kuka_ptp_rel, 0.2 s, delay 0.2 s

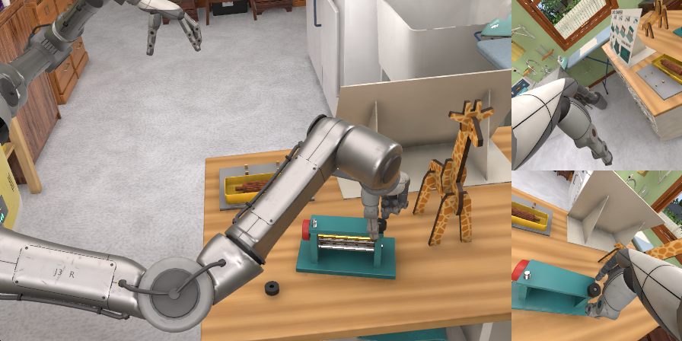R joints 66 30 -27 68 65 -81 -17, 816 -168 111, -1 -2 -100, 65 76 -2, 33, tips 13 17 134, 16 85 136, 6 47 80, -11 44 72. L joints 15 82 22 130 82 -96 40, 490 464 266, 0 0 -100, -100 0 0, 104, tips 9 10 133, 25 -112 135, 6 -113 135, -11 -113 131. Torso joints 642. Camera 510 -903 758, 10 83 -55, 98 -17 -8

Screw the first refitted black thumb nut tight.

R: PTP_REL {A1 -0.03, A2 0.02, A3 0.01, A4 0.06, A5 0.00, A6 -0.02, A7 0.02}
R: GRIP(30.2)
R: SET_thumb({thumb_x 0.5, thumb_y 2.7, thumb_z 0.0})
R: SET_index({index_x 0.2, index_y -4.1, index_z 0.0})
